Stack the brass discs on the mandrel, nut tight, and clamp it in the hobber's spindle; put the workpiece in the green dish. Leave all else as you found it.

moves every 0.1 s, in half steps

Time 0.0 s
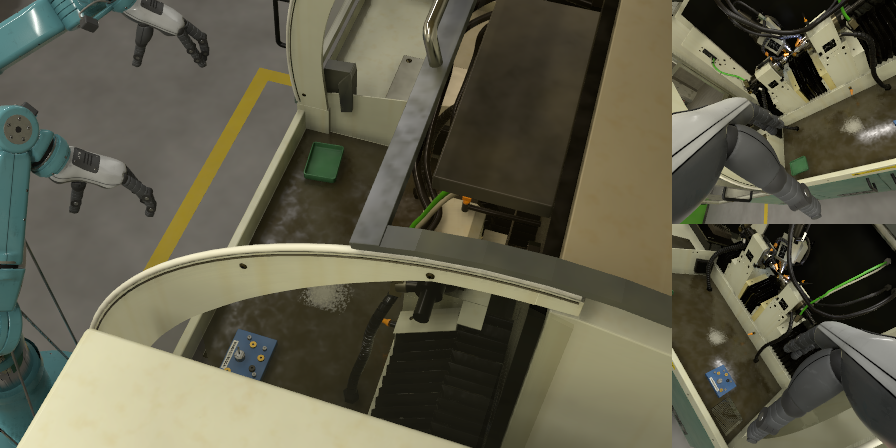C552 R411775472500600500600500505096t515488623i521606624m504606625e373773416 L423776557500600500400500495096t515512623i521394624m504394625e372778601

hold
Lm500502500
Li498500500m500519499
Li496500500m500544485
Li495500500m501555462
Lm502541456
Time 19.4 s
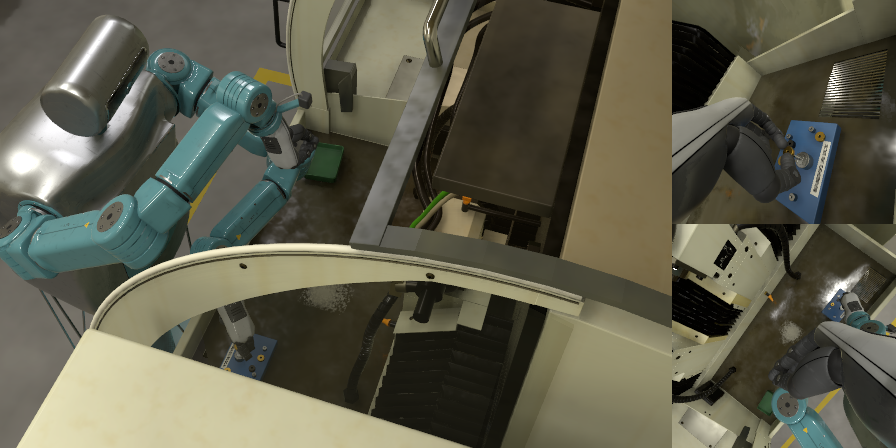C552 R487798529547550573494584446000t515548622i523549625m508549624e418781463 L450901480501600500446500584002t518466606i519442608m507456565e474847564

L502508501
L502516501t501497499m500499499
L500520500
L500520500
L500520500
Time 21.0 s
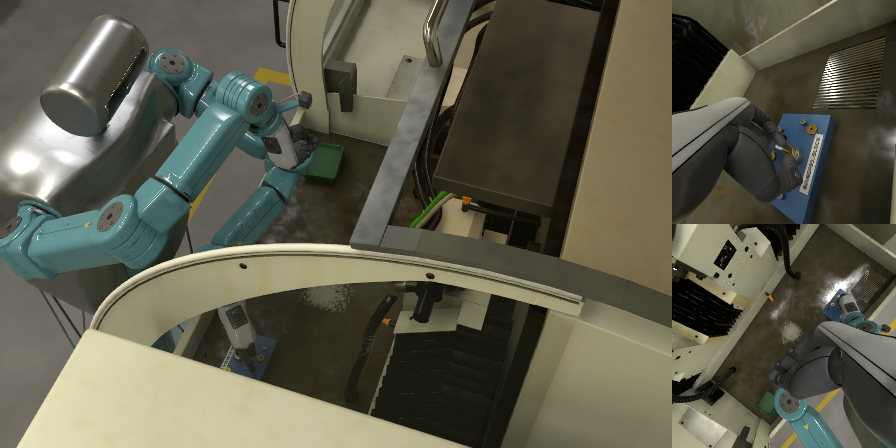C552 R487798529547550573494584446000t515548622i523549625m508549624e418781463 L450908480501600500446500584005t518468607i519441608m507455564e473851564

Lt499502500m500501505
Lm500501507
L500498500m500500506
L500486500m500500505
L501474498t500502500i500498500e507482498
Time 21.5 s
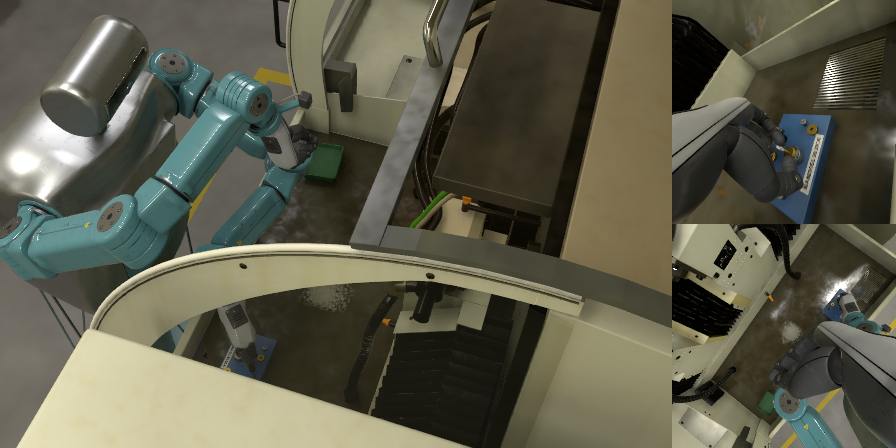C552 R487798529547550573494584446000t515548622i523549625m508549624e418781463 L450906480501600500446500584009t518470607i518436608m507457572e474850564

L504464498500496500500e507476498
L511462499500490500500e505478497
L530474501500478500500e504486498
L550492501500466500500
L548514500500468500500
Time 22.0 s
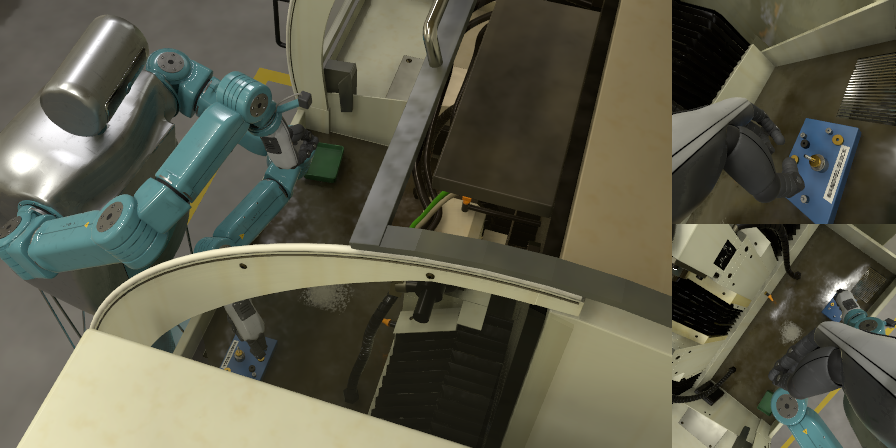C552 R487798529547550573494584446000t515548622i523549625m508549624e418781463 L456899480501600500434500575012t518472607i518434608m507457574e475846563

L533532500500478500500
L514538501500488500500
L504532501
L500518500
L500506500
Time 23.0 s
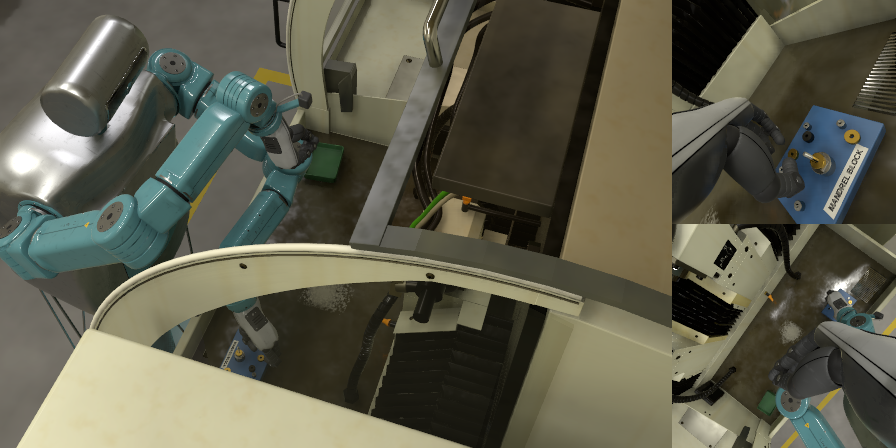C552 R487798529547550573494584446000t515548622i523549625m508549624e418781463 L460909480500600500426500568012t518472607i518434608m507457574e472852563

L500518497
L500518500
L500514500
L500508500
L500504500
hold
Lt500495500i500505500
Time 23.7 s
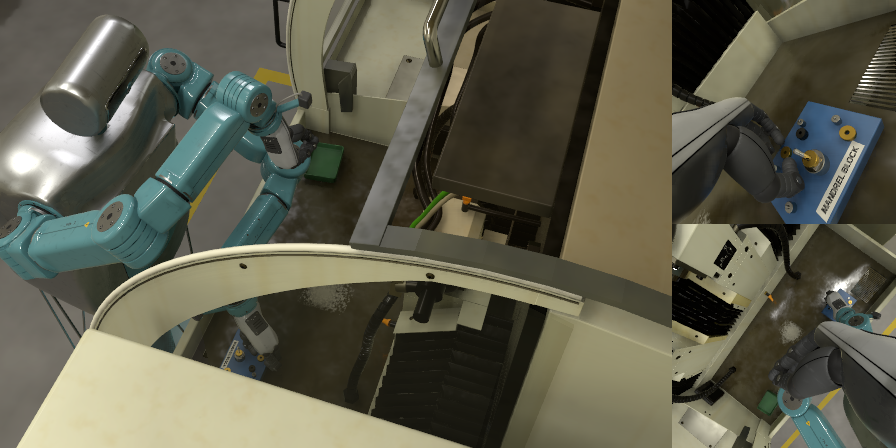C552 R487798529547550573494584446000t515548622i523549625m508549624e418781463 L460912479500600500426500568012t518472607i518434607m507457574e471854563

hold
hold
Li500504501
Lt500499500i500504501
Lt500498500i500505501
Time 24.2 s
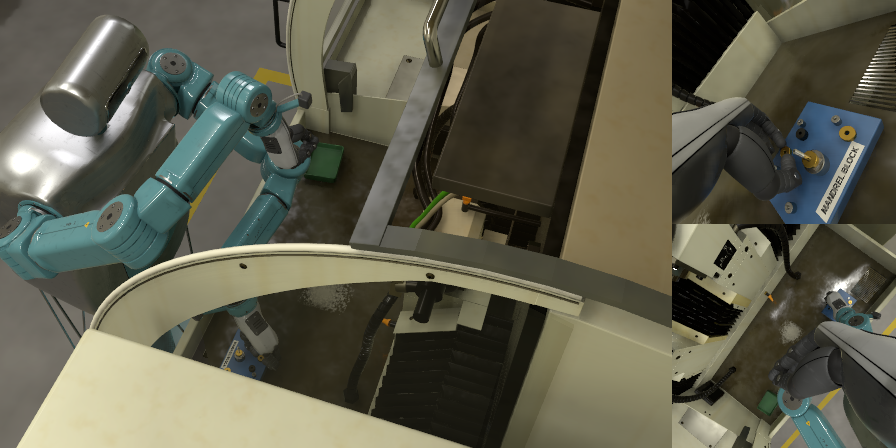C552 R487798529547550573494584446000t515548622i523549625m508549624e418781463 L460912479500600500426500568004t518467607i518440608m507457574e471854563

Lt500501500i500501500
Lt500499499i500501499m500500499
Lt501498498i501502498m500500497
L499498502
L499490502t500497499i500504499m500500497e504488498
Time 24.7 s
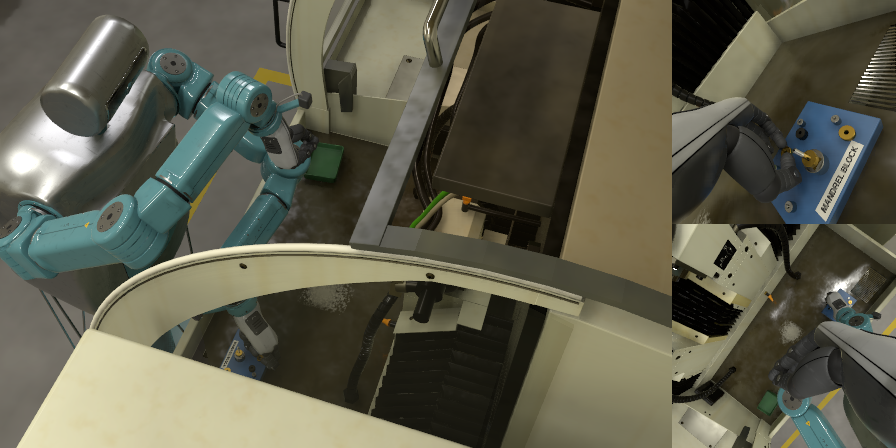C552 R487798529547550573494584446000t515548622i523549625m508549624e418781463 L460912479500600500426500568003t518467606i519441607m507456571e471854563

L500474500i500504499m500500497
L500460500m500500497
L501448498m500500497
L500440500
L489440501m500500497
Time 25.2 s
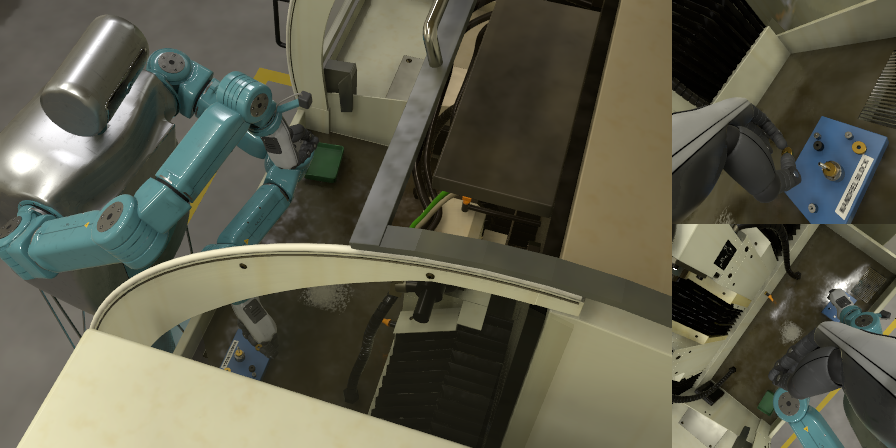C552 R487798529547550573494584446000t515548622i523549625m508549624e418781463 L460899479500600500426500568002t518467606i518442608m507456567e474848563

L470452502e501474486
L455470503
L451488505
L460500502
L479510501
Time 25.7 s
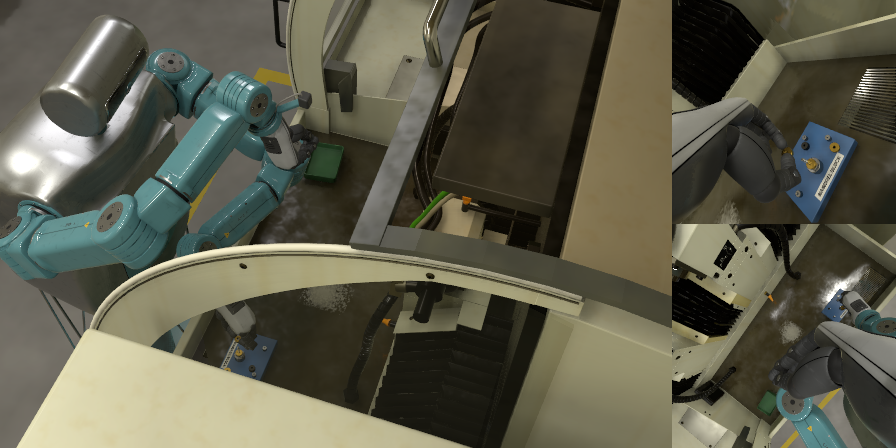C552 R486798529547550573494584446000t515548622i523549625m508549624e418781463 L450894480500600500426500568002t518467606i518442608m507456565e472845559

L493512499
L498508499
hold
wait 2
L500506500
L500512500e495516503
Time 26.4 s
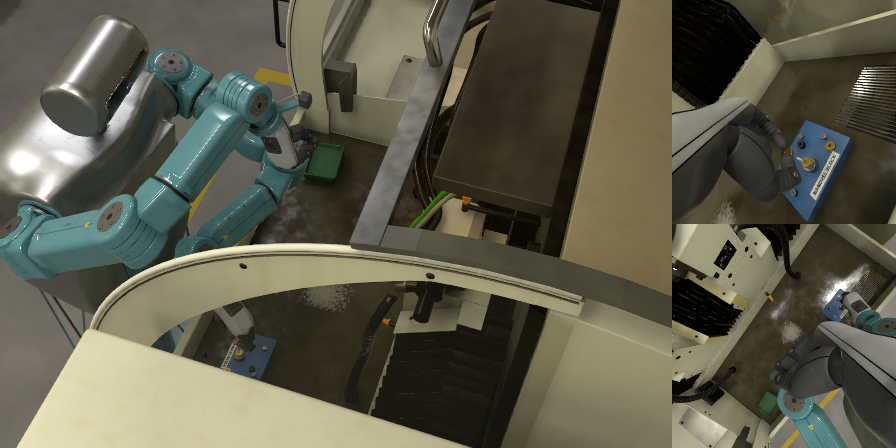C552 R487798529547550573494584446000t515548622i523549625m508549624e418781463 L449896480500600500426500568002t518467606i518442608m507456565e472846558

L500514500e493524505
L502512501e493522505
L502510501e496516502
L500510500e497508500
hold
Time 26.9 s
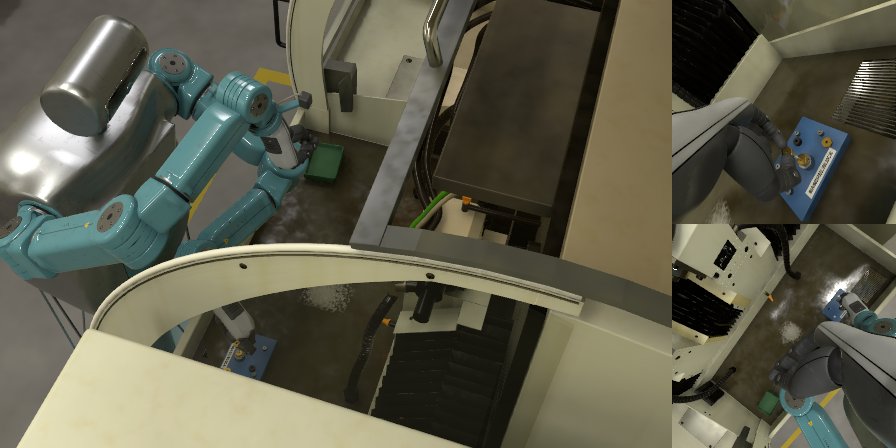C552 R487798529547550573494584446000t515548622i523549625m508549624e418781463 L449899480500600500426500568002t518467606i518442608m507456565e470851559

hold
hold
hold
L501504498
L501506498
L501508498
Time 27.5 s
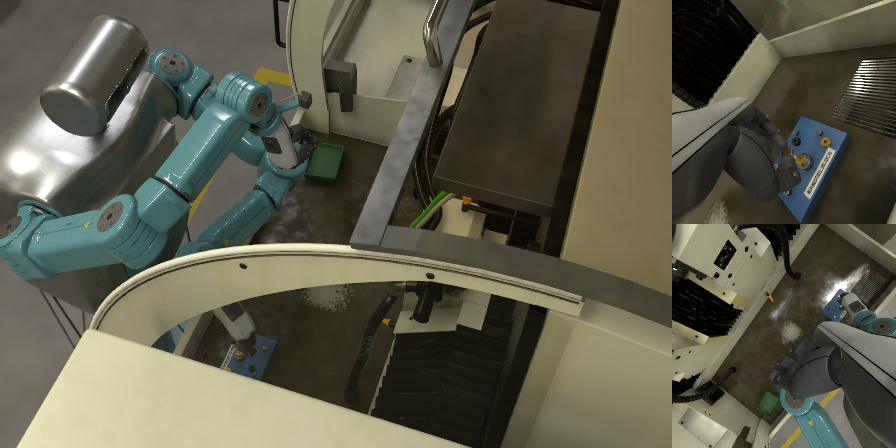C552 R487798529547550573494584446000t515548622i523549625m508549624e418781463 L449900480500600500426500568002t518467606i518442608m507456565e470851559

L500508500
L500506500
hold
hold
hold
L500506500
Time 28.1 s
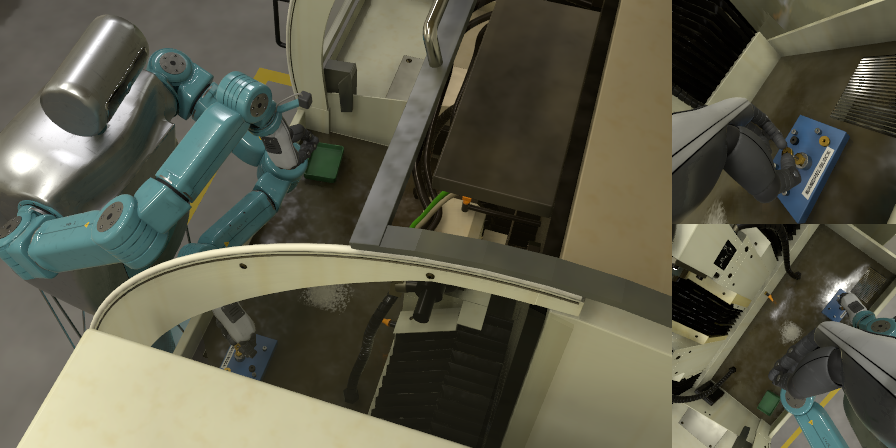C552 R487798529547550573494584446000t515548622i523549625m508549624e418781463 L450901480500600500426500568002t518467606i518442608m507456565e470852559

L500512500
L500516500
L500518500
L500518500
L500514500
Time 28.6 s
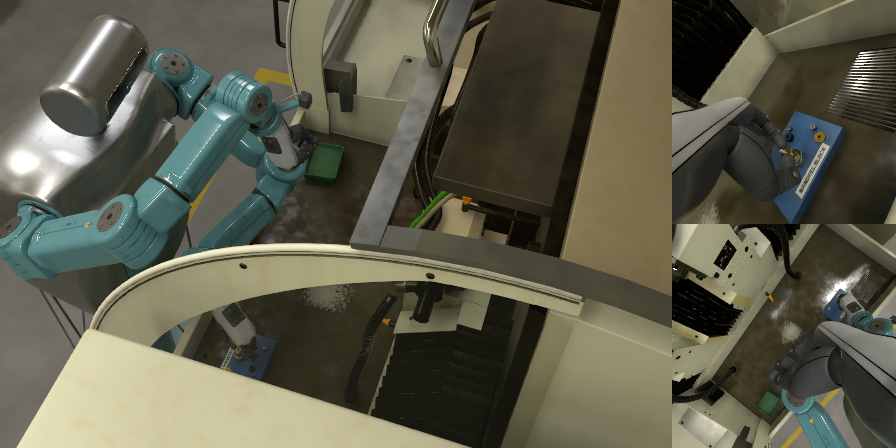C552 R487798529547550573494584446000t515548622i523549625m508549624e418781463 L450905480500600500426500568002t518467606i518442608m507456565e469854560

L500508500
hold
hold
Lt500498499m500499500
Lt500499500i500501500m500499500
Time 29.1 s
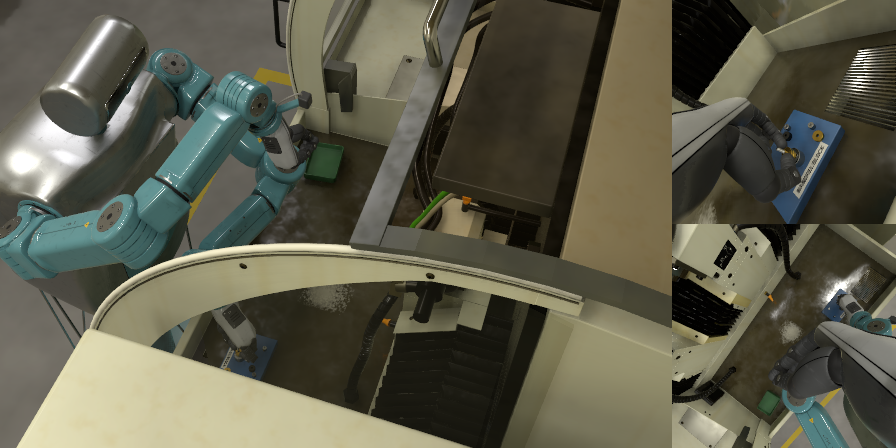C552 R487798529547550573494584446000t515548622i523549625m508549624e418781463 L450907480500600500426500568002t518467606i518442608m507456565e469855560

Lt500501500i500499500m500501500
Lt500502500i500498500m500501500
Lt500503501i500497500
Lt500503500i500497500
Li499496500m500500504
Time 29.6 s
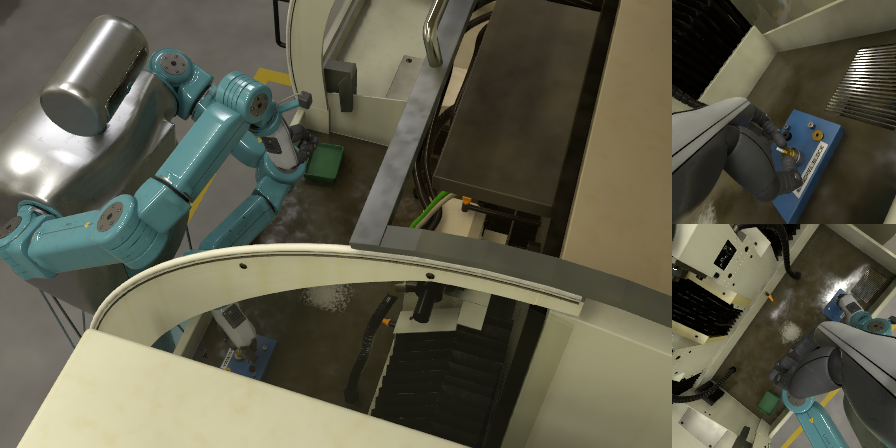C552 R487798529547550573494584446000t515548622i523549625m508549624e418781463 L450907480500600500426500568007t518470607i518439608m507457565e469855560

Lm500500506
L500496500m500500506
L500484500m499500505
L500470500500502500500t500502500i500498500
L498466499500514500500
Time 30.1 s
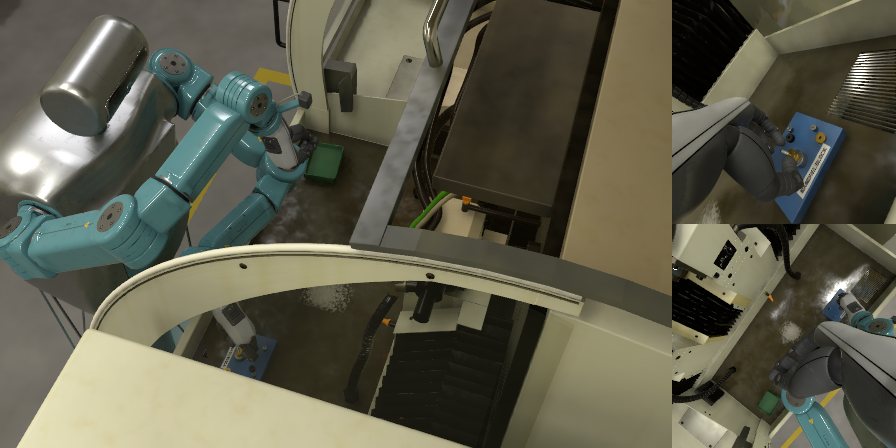C552 R487798529547550573494584446000t515548622i523549625m508549624e418781463 L449903480500600500427500568010t518471606i517436608m506457573e470853560

L497472495500526500500m500499501
L496484492500540500500e520476516
L496494492500552500500e521476522
L495498491500556500500m500500501e520480523
L493500492500558500500e517482521
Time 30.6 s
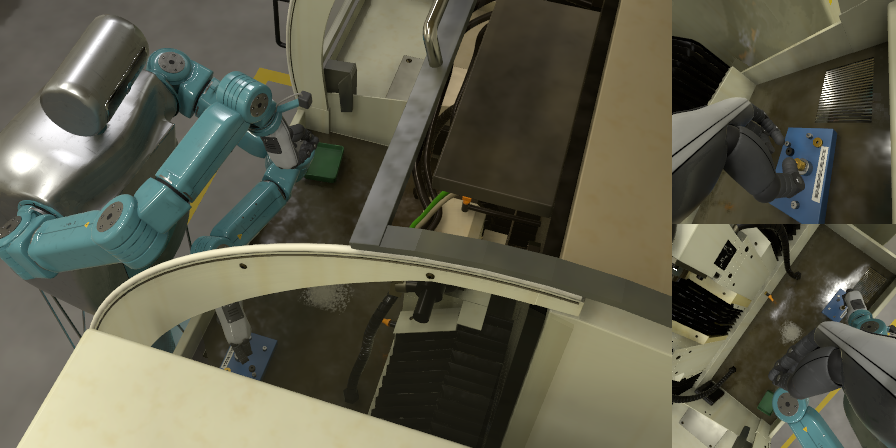C552 R487798529547550573494584446000t515548622i523549625m508549624e418781463 L448899478501600500458500591012t518472606i518434608m506456574e474848564

L493502492500558500500e515482517
L495500491499556502500
L495500491499556502500
L496500489500556500500
L495500491500556500500
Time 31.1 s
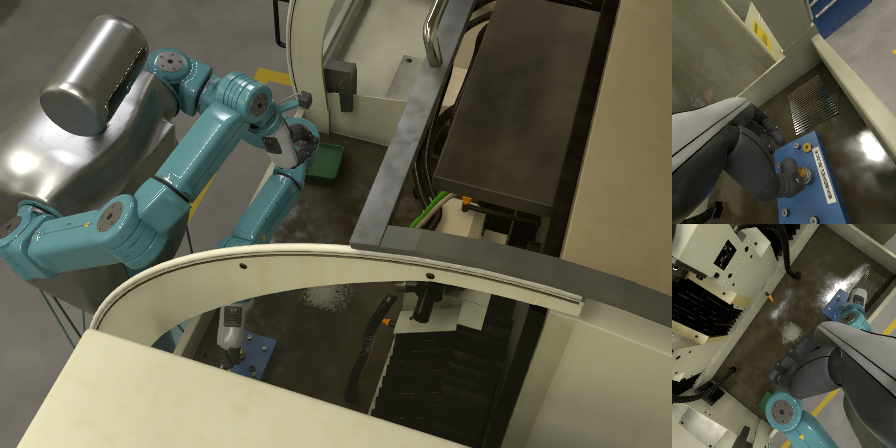C552 R487798529547550573494584446000t515548622i523549625m508549624e418781463 L447900475501600500510500600012t518472606i518434608m506457574e477843566

L495500491500558500500
L495500491500558500500
L493498489500558500500
L492500491500558500500
L492500491500558500500
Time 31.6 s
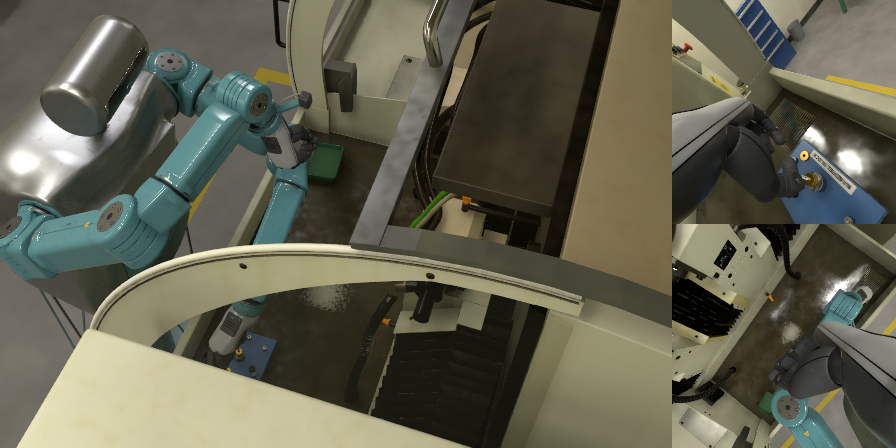C552 R487798529547550573494584446000t515548622i523549625m508549624e418781463 L445899473500600500559500581012t518472606i518434608m506457574e474843561

L493502492500556500500
L495504491500554500500
L496514492500546500500
L495526493500536500500
L497534498500520500500
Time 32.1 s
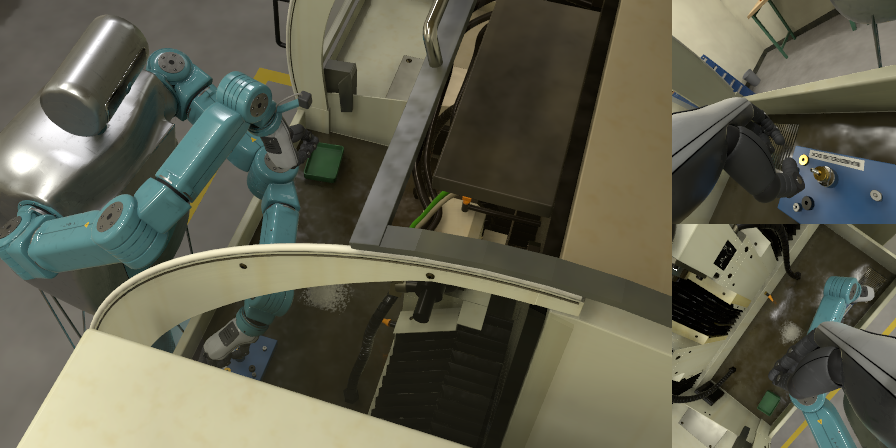C552 R487798529547550573494584446000t515548622i523549625m508549624e418781463 L444902471499600500587501550012t518472606i518434608m506457574e465847549

L499536502
L502524501
hold
hold
hold
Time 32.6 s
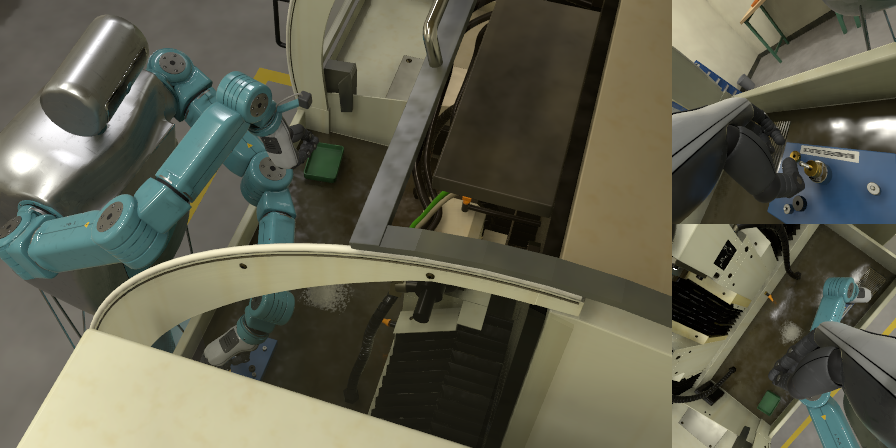C552 R487798529547550573494584446000t515548622i523549625m508549624e418781463 L443907471499600500589501545012t518472606i518434608m506457574e463849548

L500512500
L498522499
L498526499
L498522499
L500514500
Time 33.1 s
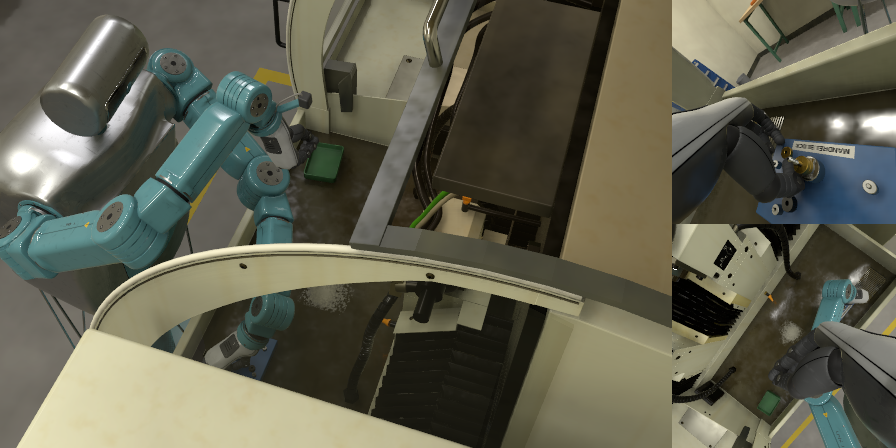C552 R487798529547550573494584446000t515548622i523549625m508549624e418781463 L443912471499600500589501545012t518472606i518435608m506457574e461852548

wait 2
Lt500497500i500502500
Lt500495500i500505500
hold
Li500504500
Lt500498500i500504500
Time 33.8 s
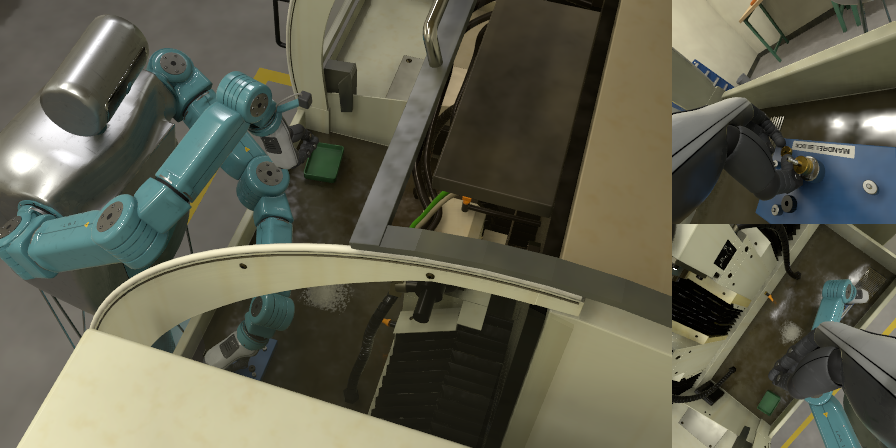C552 R487798529547550573494584446000t515548622i523549625m508549624e418781463 L443912471499600500589501545005t518468606i518439607m506457574e461852547

Lt500498500i500504501
Lt500498500i500504501
Lt500501500i500500499m500500499
Lt500498498i500502498m500500497
hold
L502494501t500497499i500503500m500500497
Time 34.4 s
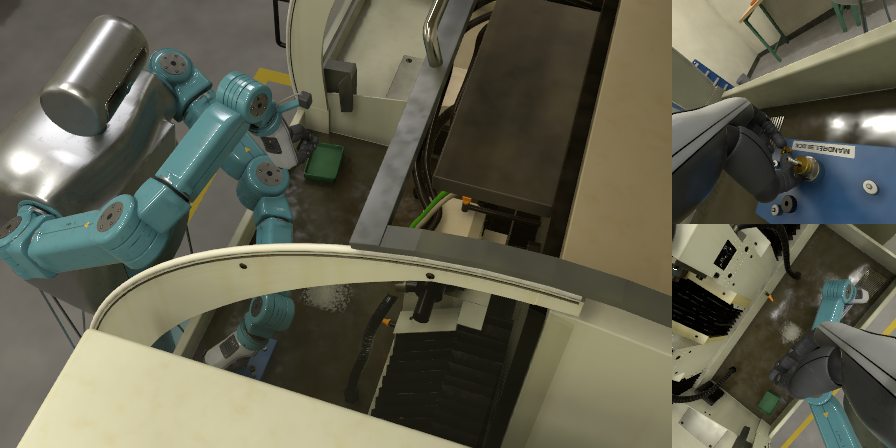C552 R487798529547550573494584446000t515548622i523549625m508549624e418781463 L443913471499600500589501545003t518466605i518441607m506456572e461852547

L502484501m500500497
L500470500i501504499m500500497e513478503
L501456498t501497499m500500497
L500446500i501504498m500500497
L503442502
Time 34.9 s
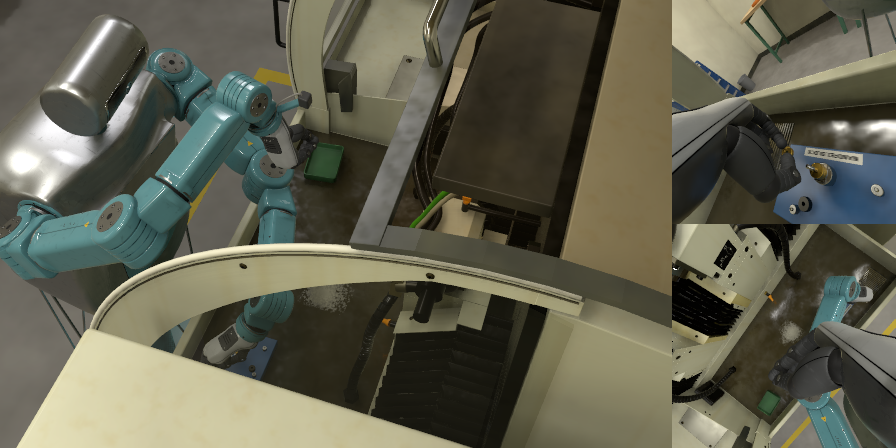C552 R486798529547550573494584446000t515548622i523549625m508549624e418781463 L443903471500600500589501545002t518466606i519442608m506456567e464847548

L513446515m500500497
L521456529
L524476537
L523494536
L516508522
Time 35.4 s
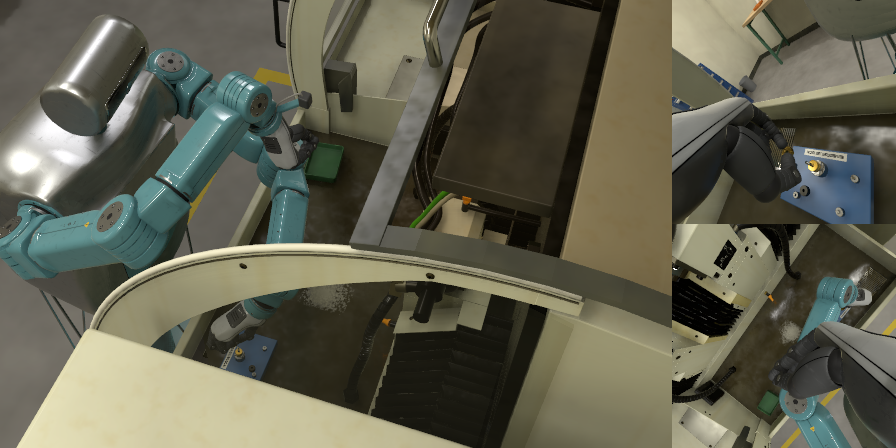C552 R487798529547550573494584446000t515548622i523549625m508549624e418781463 L448894478500600499589501545002t518466606i519442608m506456565e471843556

L505512509
L500510503
L500504500
hold
hold
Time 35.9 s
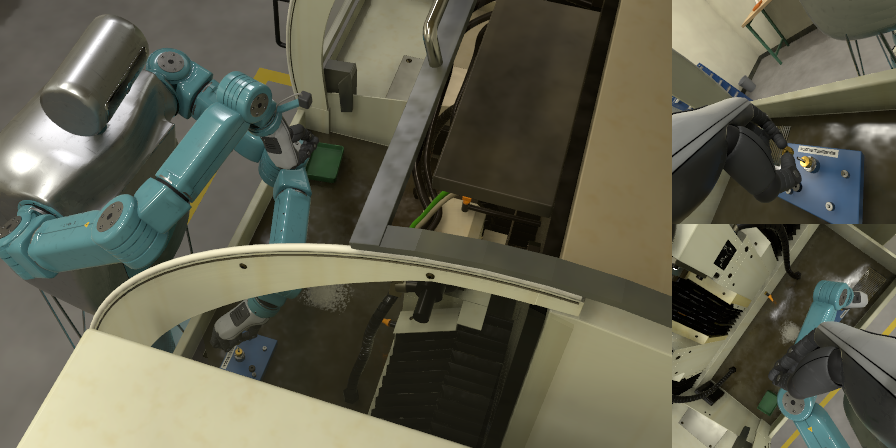C552 R487798529547550573494584446000t515548622i523549625m508549624e418781463 L449896479499600500589501545002t518466606i519442608m506456565e471844557

L500506500
L500510500
L500512500
L500512500e500498497
L500514500
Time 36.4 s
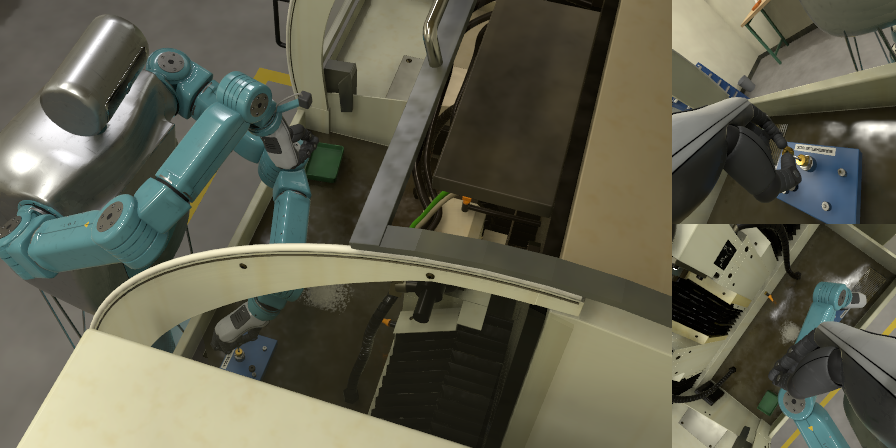C552 R487798529547550573494584446000t515548622i523549625m508549624e418781463 L449899479499600500589501545002t518466606i519442608m506456565e471845557

L500510500
hold
L500502500
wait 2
L501502498
L503504500
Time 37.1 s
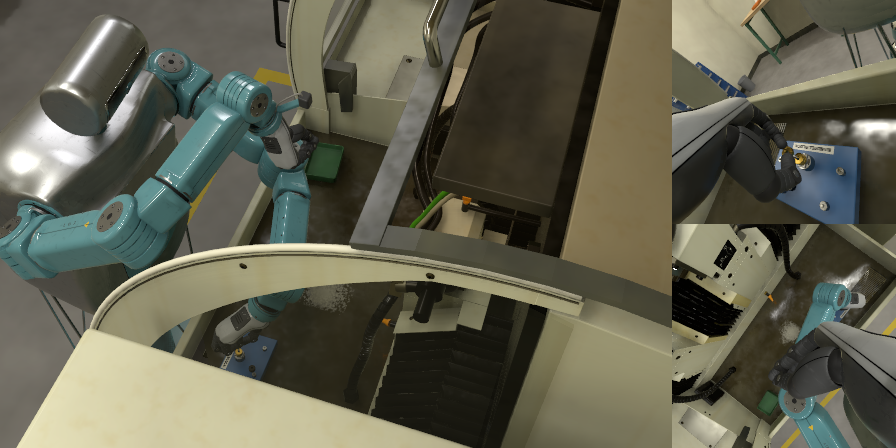C552 R487798529547550573494584446000t515548622i523549625m508549624e418781463 L449900479499600500589501545002t518466606i519442608m506456565e471845557

L502506501
L500506500
hold
hold
hold
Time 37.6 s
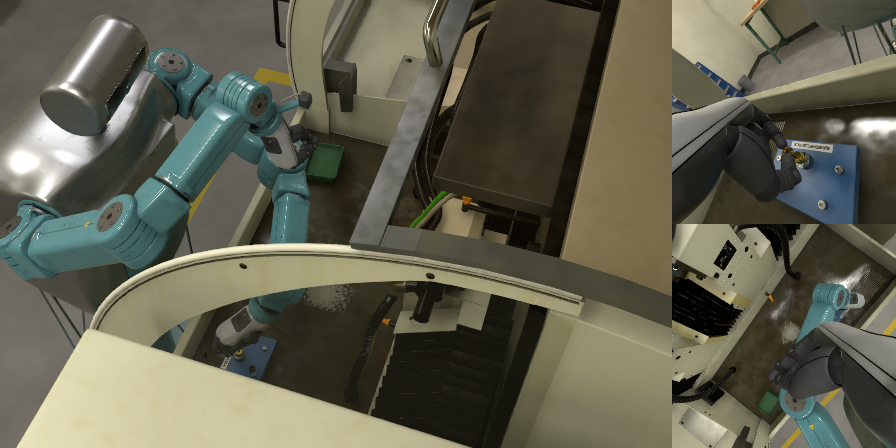C552 R487798529547550573494584446000t515548622i523549625m508549624e418781463 L449901479499600500589501545002t518467606i519442608m506456565e471846557

L500508500
L500516500
L500518500
L500516500
L500510500
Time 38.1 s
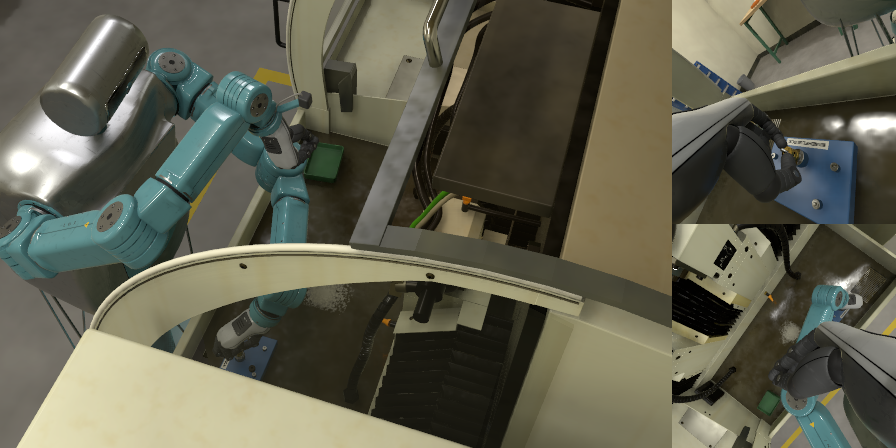C552 R487798529547550573494584446000t515548622i523549625m508549624e418781463 L449905479499600500589501545002t518467606i519442608m506456565e470848557

hold
hold
Lt500498499i500503498m500499500
Lt500499500i500501500m500499500
Lt500501500i500499500m500501500
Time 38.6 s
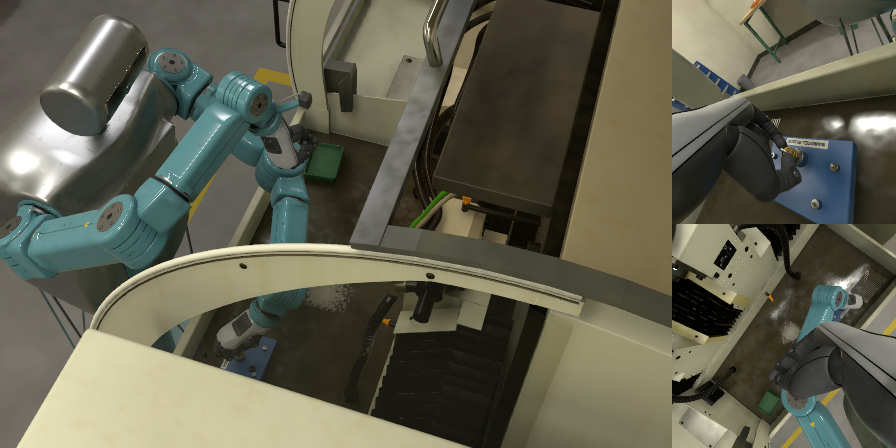C552 R487798529547550573494584446000t515548622i523549625m508549624e418781463 L449905479499600500589501545003t518467607i518442608m506456564e470848556

Lt500502500i500498500m500501500
Lt500503500i500497500
Lt500503500i500495500m500500504
Li499496500m500500506
Lm500500506
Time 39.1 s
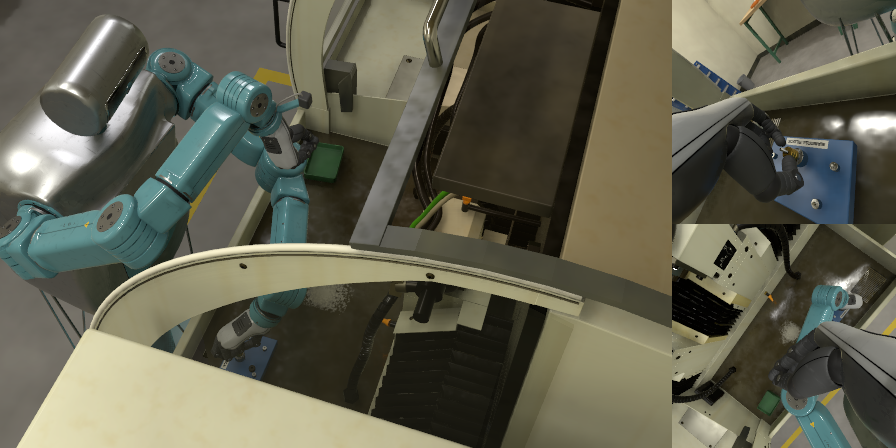C552 R487798529547550573494584446000t515548622i523549625m508549624e418781463 L449905479499600500589501545008t518470606i518437608m506457569e470848556

L500498500m500500505
L500486500m500500504
L503472500500498500500t499502500i500498500
L515470487500484500500
L528480474500470500500
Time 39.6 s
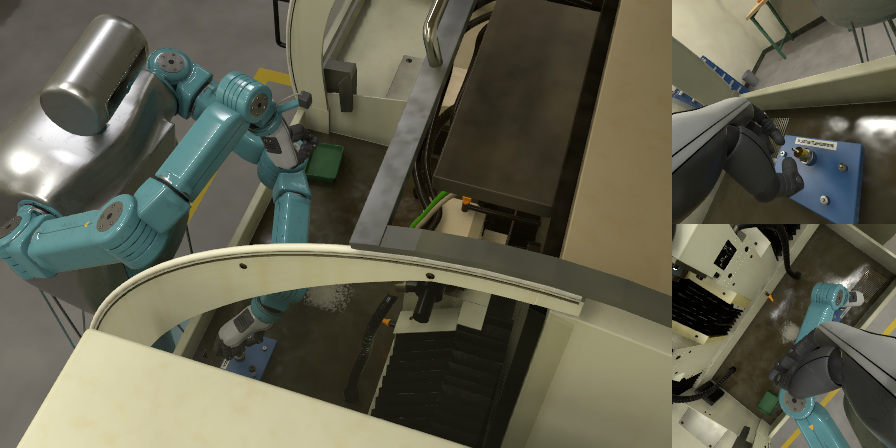C552 R486798529547550573494584446000t515548622i523549625m508549624e418781463 L450901478500600500587501549011t517472606i518435608m506457574e471846557

L532504469500466500500
L529524472500470500500
L518536484500482500500
L507536495
L500522500
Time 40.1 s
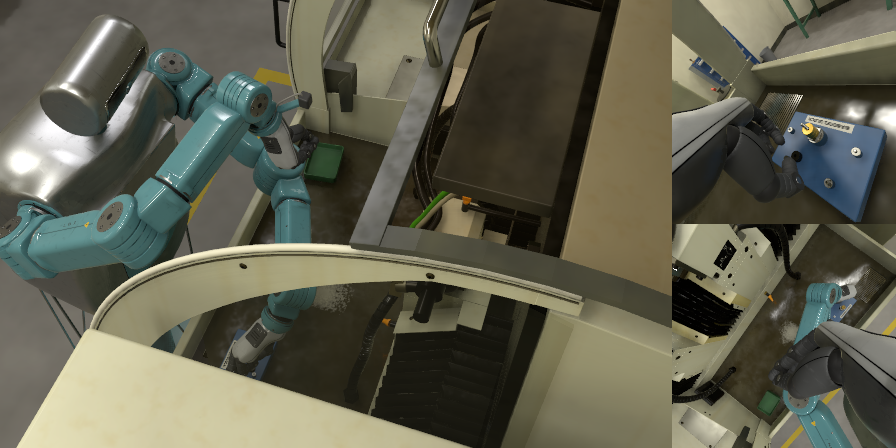C552 R487798529547550573494584446000t515548622i523549625m508549624e418781463 L456906472499600500575501566012t517472606i518434608m506457574e469848555

hold
L500502500
hold
L500502500
L498508499
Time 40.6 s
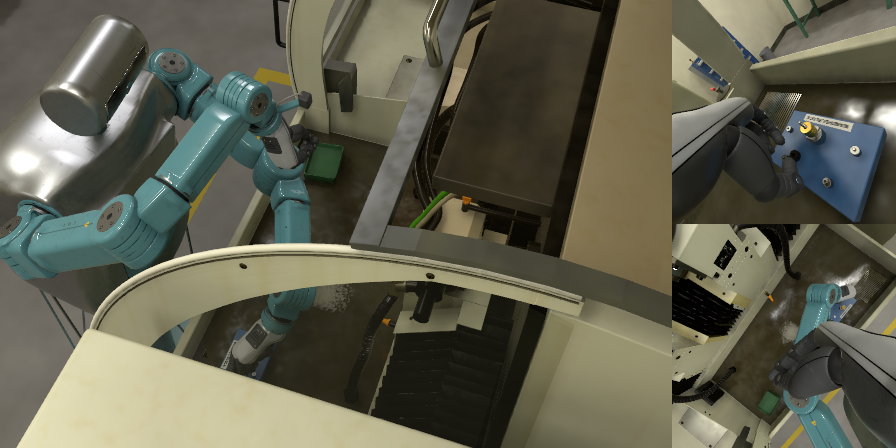C552 R487798529547550573494584446000t515548622i523549625m508549624e418781463 L456907472500600500575501566012t517472606i518434608m506457574e468849555

L497516500
L497518500e500502500
L500518500e498502499
L501516498
L500514500
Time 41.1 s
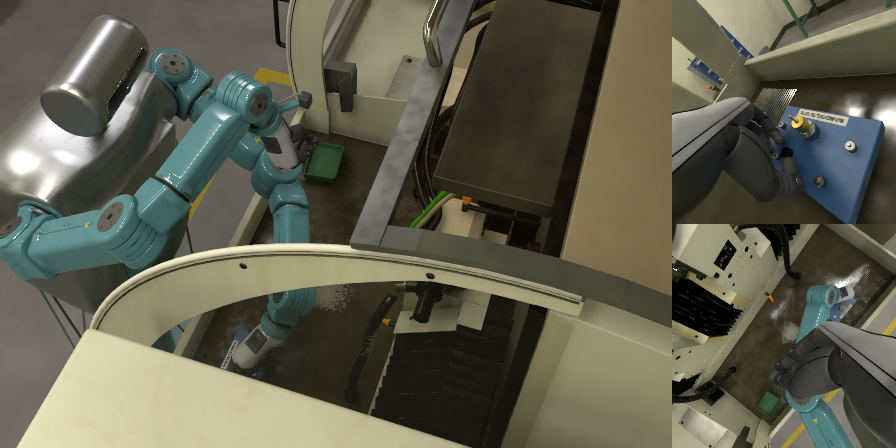C552 R487798529547550573494584446000t515548622i523549625m508549624e418781463 L456912472500600500575501566012t517472606i518434608m506457574e467850555

L500508500
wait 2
Lt500497500i500502500
Lt500495500i500505500
hold
Li500504501
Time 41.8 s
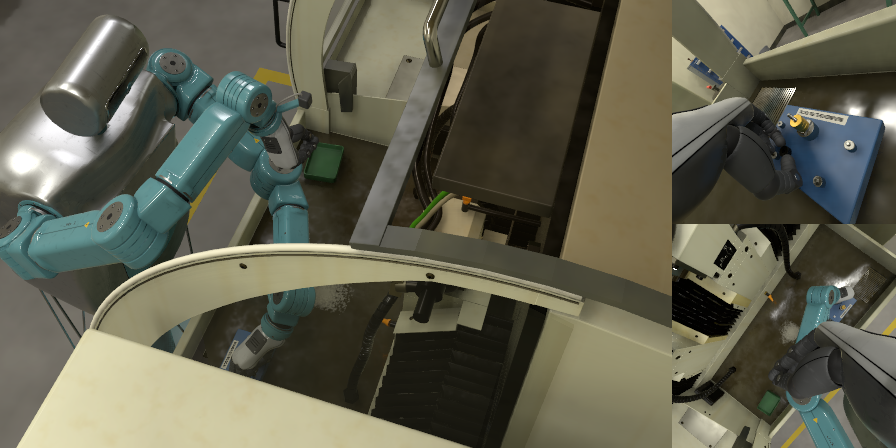C552 R487798529547550573494584446000t515548622i523549625m508549624e418781463 L456912472500600500575501566005t517468606i518439607m506457574e467851554

Li500504501
Lt500498500i500504500
Li500502500
Lt500500499i500501499
Lt501499498i501502498m500500497
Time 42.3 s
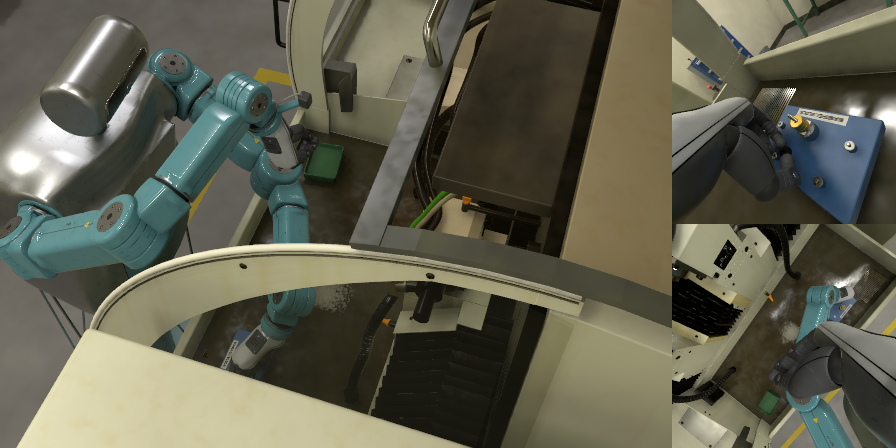C552 R487798529547550573494584446000t515548622i523549625m508549624e418781463 L456912472499600499575501566003t517467606i518441607m506457574e467851554

L502502501
L502492501t501497499i501503499m500500497
L500480500i500503500m500500497
L500464500m500500497
L500450500500498500500i500503499m500500497
